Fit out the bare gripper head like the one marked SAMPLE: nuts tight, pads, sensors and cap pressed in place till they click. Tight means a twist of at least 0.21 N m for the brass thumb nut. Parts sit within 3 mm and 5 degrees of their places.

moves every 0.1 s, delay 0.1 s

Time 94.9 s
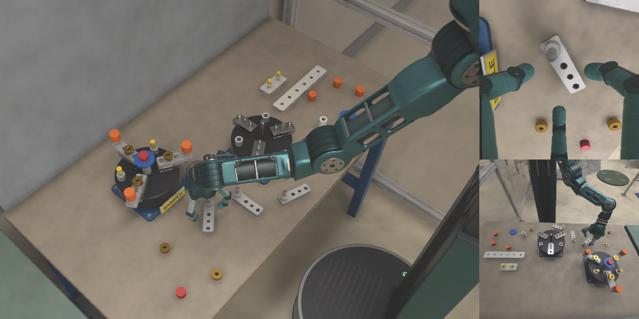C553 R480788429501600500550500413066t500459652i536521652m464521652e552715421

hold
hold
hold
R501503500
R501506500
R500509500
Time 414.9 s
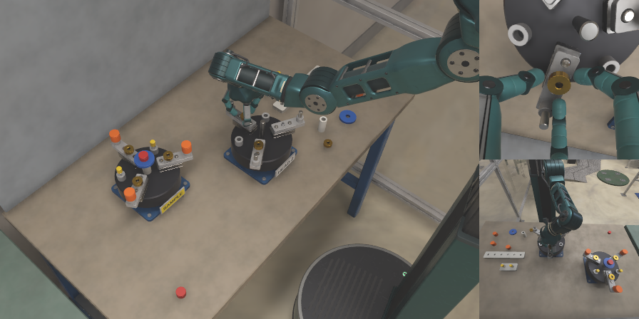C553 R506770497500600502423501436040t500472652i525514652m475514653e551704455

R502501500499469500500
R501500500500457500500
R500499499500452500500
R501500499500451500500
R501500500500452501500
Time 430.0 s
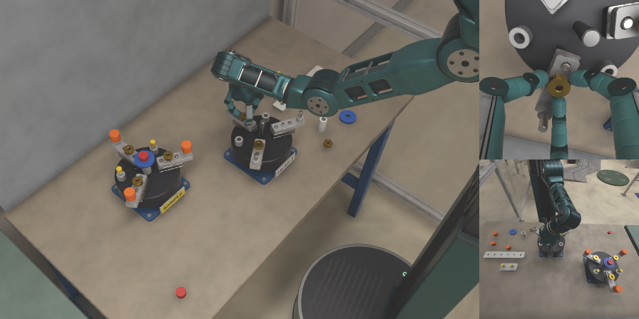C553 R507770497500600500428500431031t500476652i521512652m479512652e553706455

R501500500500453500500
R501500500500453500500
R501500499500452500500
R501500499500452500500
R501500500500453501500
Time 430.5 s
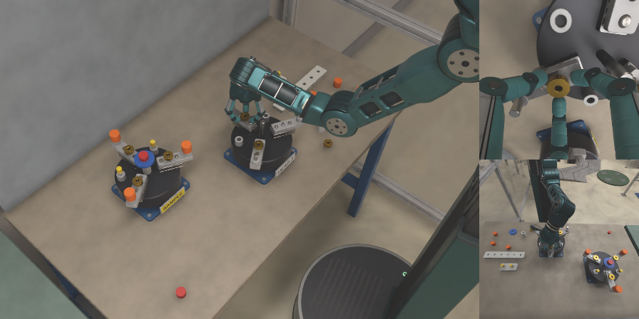C553 R507770496500600499503499400033t500475652i521512653m478512653e566718449

R500500501501465501500
R500500501501483501500
hold
hold
Ri499499500m501499500
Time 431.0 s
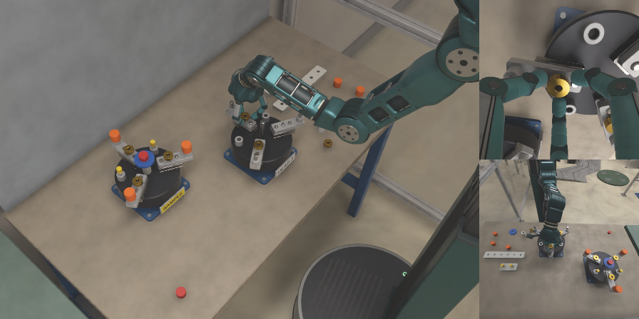C553 R507770496500600500550500414033t500475652i521512653m478512653e573721448

Rt500505500i495497500m505497500
hold
Rt500505500i495497500m505497500
Rt500499500
R500500500500510500500t500505497i493496496m507496496
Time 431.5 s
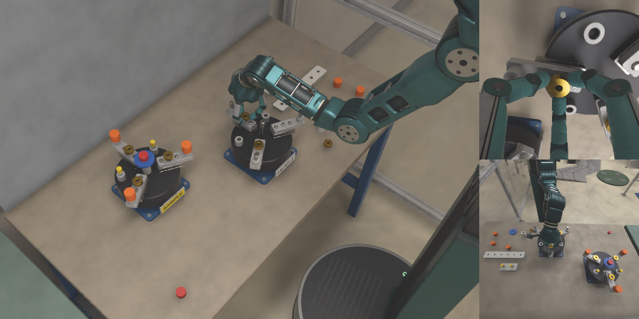C553 R507770496499600500550500413025t500479653i518510653m482510653e573721448

R500500500500525500500t500511495i487493493m513492493
R500501500500535499500t500515494i484490491m517490490
R500500500500538499500t500513494
R500500500500538500500
R500500500500538500500
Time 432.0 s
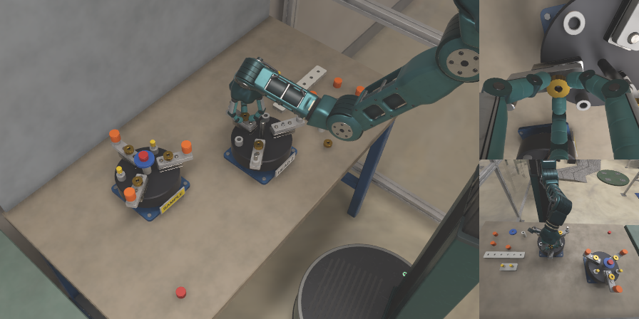C553 R507770496500600500508500400022t500480652i516509652m483510652e567718448

R500500500500538500500
R500500500500538499500
R500500500500538499500
R500500500500538500500
R500499501500529500500
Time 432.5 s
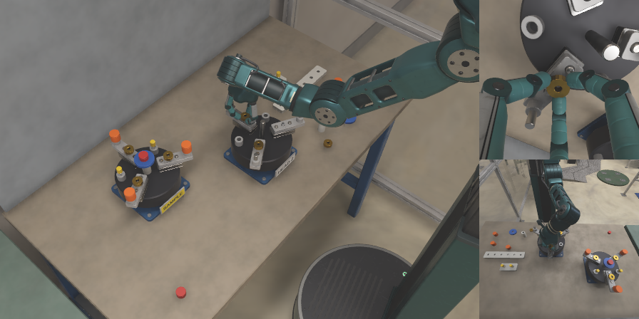C553 R507770496500600500442500418022t500480652i516509652m483510652e556710453

R500499501500514500500
hold
hold
Rt500509497i489494495m512492494
Rt500502499i497498498m504498498
Rt500499500i501500500m499500500
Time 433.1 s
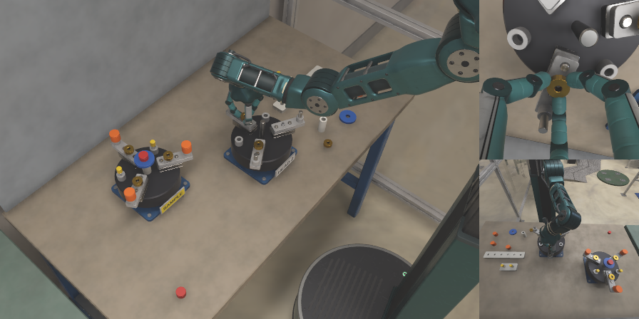C553 R507770496500600500423500436022t500480652i516509652m483510652e552705455

Rt500499500m499501500
Rt500498500i501501500m499501500
Rt500498500i502501500m498501500
hold
Rt500500499i501501499
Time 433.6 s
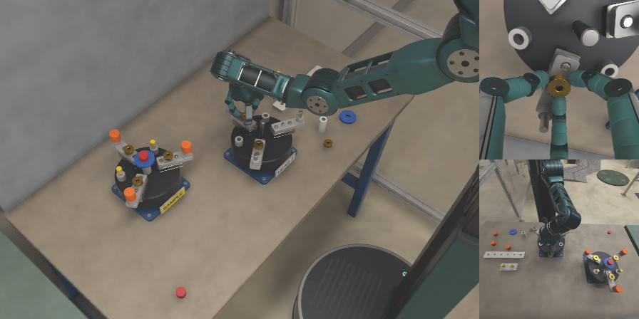C553 R507770497500600500423500436029t500477652i519511653m480511653e552705455

hold
Rt500499500i502501500m499501500
R500500499500496500500
R500500499499479500500
R500500499499461500500
R501501500500453500500
R501500500501452500500
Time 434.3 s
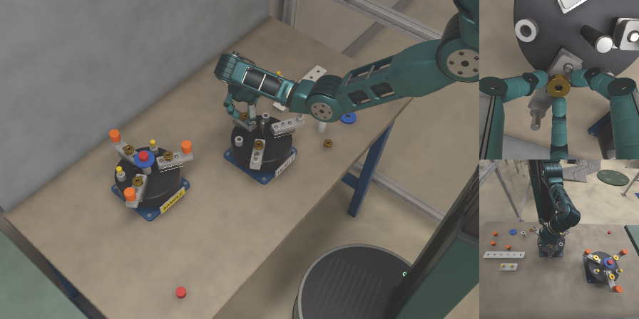C553 R507770496500600499445499417032t500476652i521512652m479512653e556710453

R502500500501452500500
R501500500500452500500
R501501500500452501500
R501501501500457501500
R501500500500474500500
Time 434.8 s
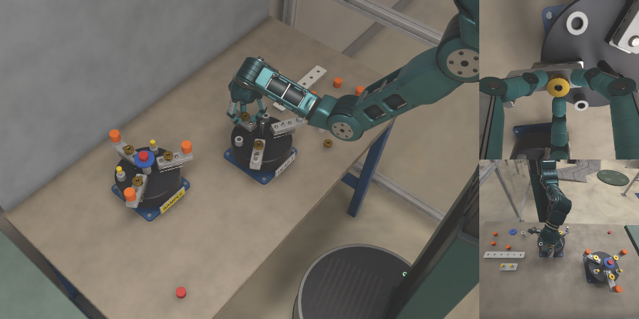C553 R507770496500600500529500404032t500476652i521512652m479512653e570720448

R500499500500491500500
hold
hold
Rt500502501i497498500m504498500
Rt500504501i496498500m505497500
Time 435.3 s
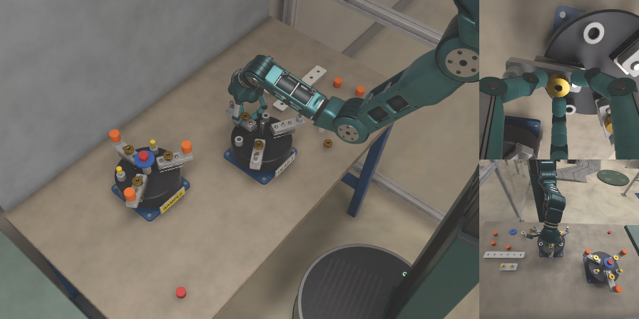C553 R507770496500600500550500414032t500476652i521512652m479512653e572721448

Rt500504500i496497500m505497499
Ri496497500m506497500
R500500500500503500500t500500499i498499500m501499499
R500500500500517500500t500506498i494496497m507496497
R500500500500530500500t500512495i488493493m513492492
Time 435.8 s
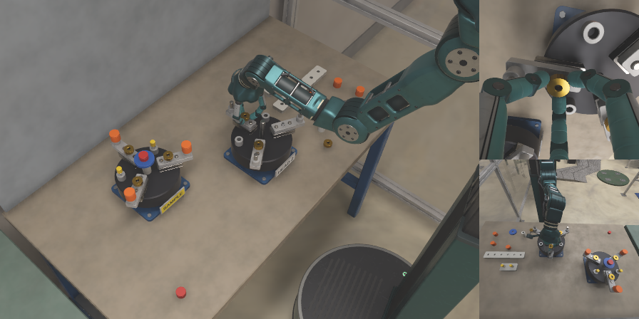C553 R507770496500600500549500413025t500478653i518510653m483510654e572721448

R500500500500537500500t500515494i484491491m518490490
R500500500500538500500
R500499500500538499500
R501499501500539499500t500512495i487492493m514492493
R501499501500539499500t500510496i490494495m511493494
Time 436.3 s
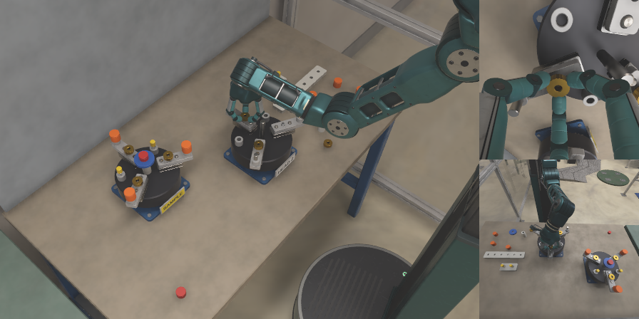C553 R507770496500600500488499401022t500479652i516509652m484509652e564716449

R501499500500538500500
R501499500500538500500t500511496i488493494m513492493
R501499501500535500500t500512495i487492493m514491492
R501499501500521499500
Rt500513494i485491492m516490491
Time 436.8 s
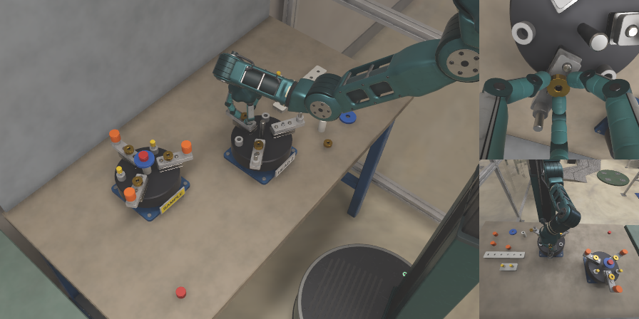C553 R507770496499600500428500431022t500480652i516510652m483510652e553706454

Ri485491491m517490491
hold
Rt500509496i489493494m512493494
Rt500503499i497498499m504498499
Rt500499500i501500500m499500500
Rt500498500i501501500m499501500
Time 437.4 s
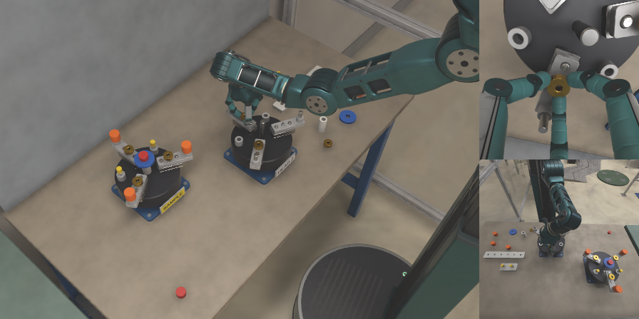C553 R507770496500600500424500435023t500480652i517510652m483510653e552705455

Rt500498500i501501500m499501500
Rt500498500i502501500m499501500
R500500500t500498500i502501500m498501499
hold
hold
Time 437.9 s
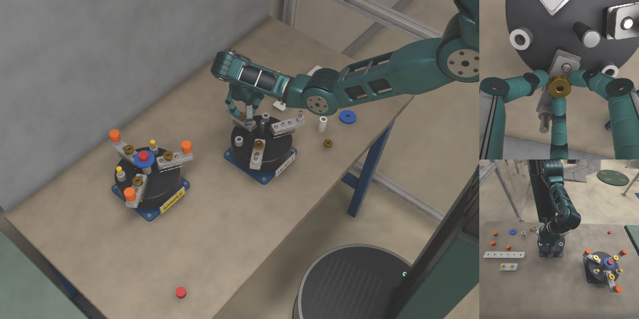C553 R507770497500600500424500435030t500476653i520512653m480512653e552705455

Rm499501500
R500500500500496500500i501501500
R500500500500479501500
R500500500500462501500
R501500499500454500500
R500500499500452500500
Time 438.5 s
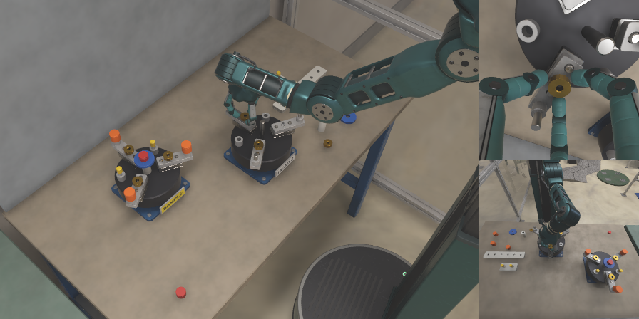C553 R507770497500600500445500416032t500476653i521512653m479512652e557710453

R501500499500452500500
R501500500501452500500
R500500501501453500500
R500500501500457501500
R500500501500474501500
